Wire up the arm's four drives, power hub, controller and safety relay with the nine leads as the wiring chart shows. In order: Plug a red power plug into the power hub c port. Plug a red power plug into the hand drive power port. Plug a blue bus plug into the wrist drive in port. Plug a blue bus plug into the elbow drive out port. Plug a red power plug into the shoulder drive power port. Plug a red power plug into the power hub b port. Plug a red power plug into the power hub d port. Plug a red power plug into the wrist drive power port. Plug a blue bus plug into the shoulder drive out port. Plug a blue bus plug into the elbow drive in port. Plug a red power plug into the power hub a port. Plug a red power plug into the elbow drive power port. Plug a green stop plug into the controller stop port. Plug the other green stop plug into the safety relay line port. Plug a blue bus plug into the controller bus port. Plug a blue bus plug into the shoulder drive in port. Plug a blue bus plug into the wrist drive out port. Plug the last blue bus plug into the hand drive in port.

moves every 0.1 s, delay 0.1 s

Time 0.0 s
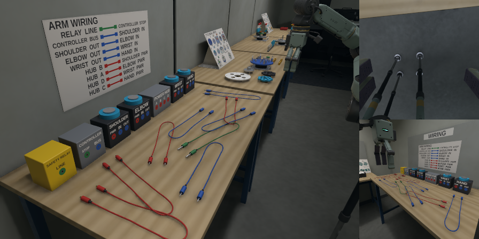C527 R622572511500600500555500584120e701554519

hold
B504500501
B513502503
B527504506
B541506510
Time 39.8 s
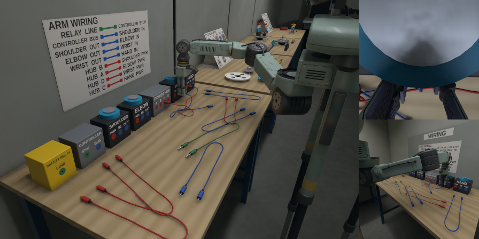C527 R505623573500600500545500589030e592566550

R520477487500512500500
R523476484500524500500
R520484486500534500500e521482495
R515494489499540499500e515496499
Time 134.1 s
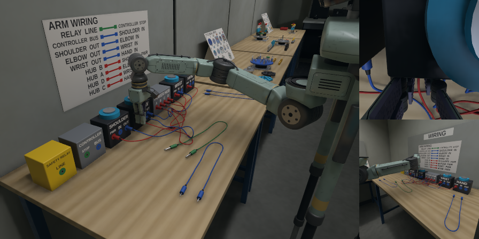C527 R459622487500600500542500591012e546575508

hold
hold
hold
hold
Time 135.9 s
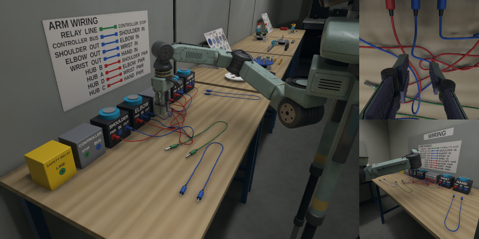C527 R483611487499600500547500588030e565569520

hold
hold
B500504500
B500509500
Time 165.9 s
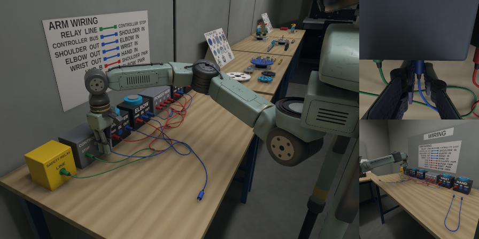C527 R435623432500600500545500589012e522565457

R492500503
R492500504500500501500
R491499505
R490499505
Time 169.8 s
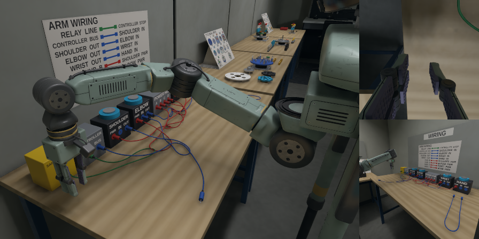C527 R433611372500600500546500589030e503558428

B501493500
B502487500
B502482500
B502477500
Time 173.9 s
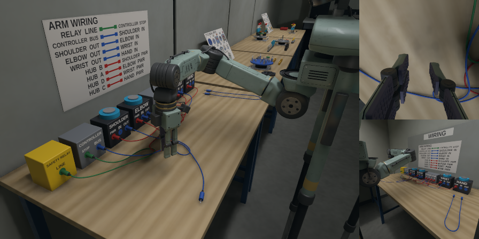C527 R492614414500600500437500577030e529560496

R540504459500459499500e489507475
R541506459500468499500e490505472
R540510459500477499500e490505470
R531511468499488500500e493504475
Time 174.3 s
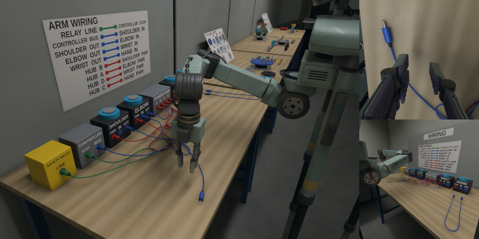C527 R508616398500600500405500532030e524562486

R519510480
R508506491
hold
hold
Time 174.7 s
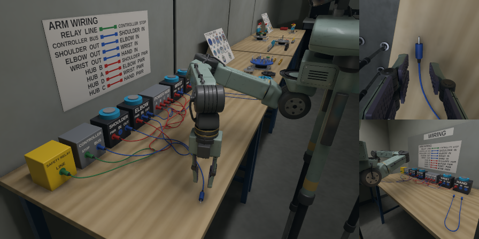C527 R518619388499600500402499522030e522564478

hold
hold
hold
R500499499
hold
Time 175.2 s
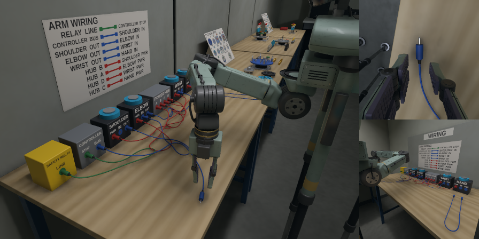C527 R518619388500600500402500522030e522564478

hold
hold
R500508500
R500517501
R499525501
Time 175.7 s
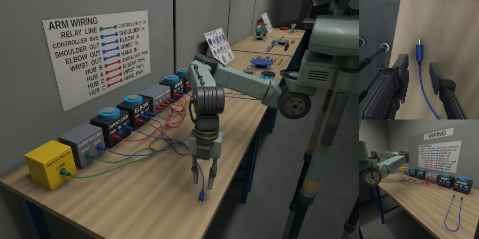C527 R518621388500600500402500522030e522564478

R499527502501499500500e497511501
R499522502e498508501
R500515501e499505502
R500507501
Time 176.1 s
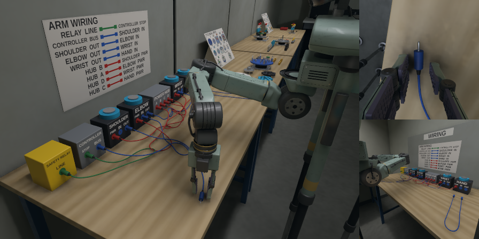C527 R517631388500600501402500521030e521569478

hold
hold
hold
R500500500500500500470
hold
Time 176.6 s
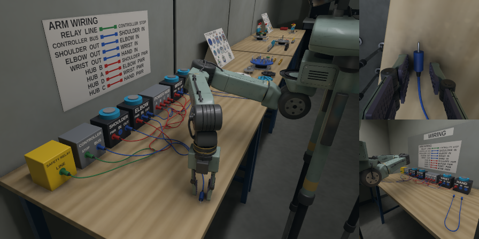C527 R517632389500600500402500521030e521569479

hold
hold
hold
hold
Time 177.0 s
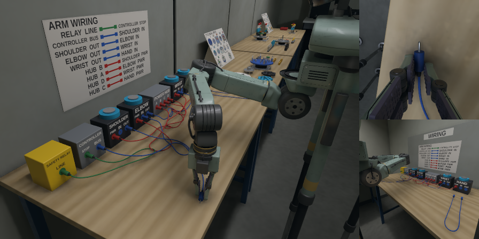C527 R517632389500600501402500521013e521570479

hold
hold
hold
hold
R499491499
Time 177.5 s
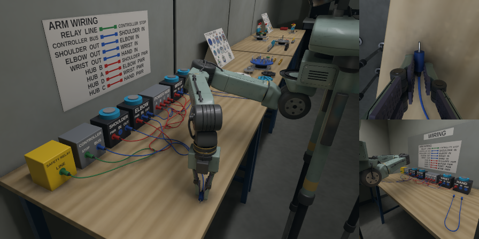C527 R517632389500600501402500521012e521570479

R498480500500501499500
R492465505500506500500
R485457514500513500500e508479510
R475462528500524500500e512478524
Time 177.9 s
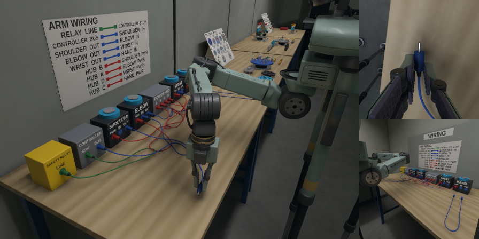C527 R515622390500600500404500527012e522567479

R467476542500533500500e514484533
R461486548500538500500e515489536
R459488549500539500500e515490531
R457493548500540500500e513493527
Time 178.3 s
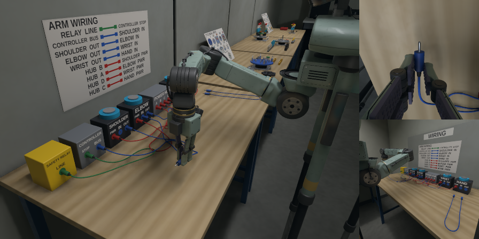C527 R501612407500600500427500568012e527559491

R457498548500539500500e511496522
R456504550501539500500e510498520
R459507550501539500500e509501518
R458509551501540501500e508501515
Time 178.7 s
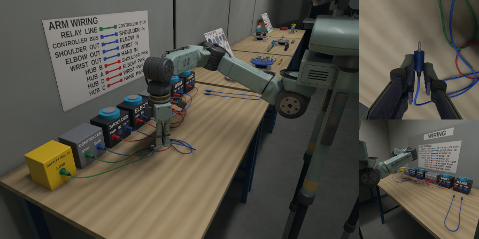C527 R483612427501600500475500597012e532558501

R458510550500539501500e505503511
R456511547500537501500e500505505
R456513542500533500500e495509499
R460516535501523500500e492512494
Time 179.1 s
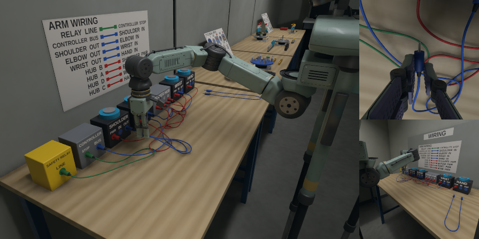C527 R465616447501600499530500595012e534559506

R468518526501512501500e491513493
R476515517501505502500
R485510508
R493506503
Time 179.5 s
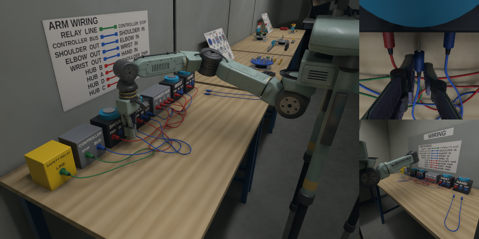C527 R453622458500600500547500588012e531564504

hold
R500500500500500500500
R500499499
hold
hold
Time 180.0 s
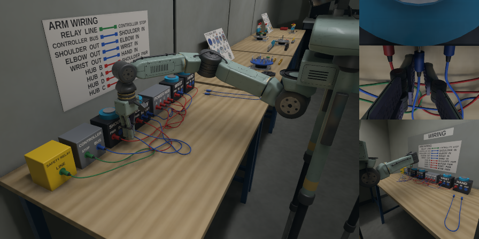C527 R451623458500600500546500589012e530566503

hold
R498500502500499500500
R495500504500498500500
R494500504
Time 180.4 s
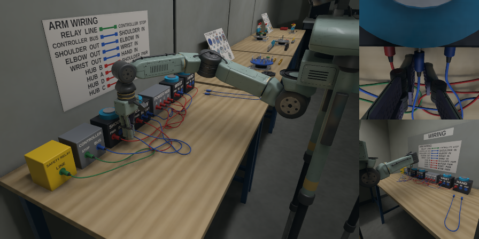C527 R451623458500600500546500589012e530566503

R494500503500499500500
R494500503
R493500503
R493500503
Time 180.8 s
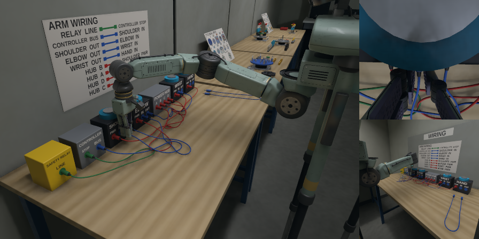C527 R449623460500600500544500590012e529567501

R493500504
R492500504501500502500
R491500505
R492500505
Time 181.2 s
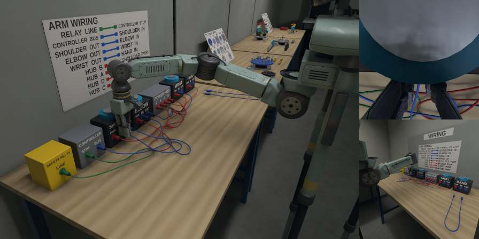C527 R447623461500600500544500590012e528568500

hold
R499500502
R502500500500500501500
hold
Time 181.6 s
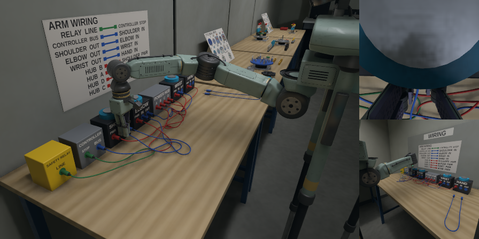C527 R446623461500600500544500590012e528568499

R502500500
hold
hold
R502500500500501499517
hold
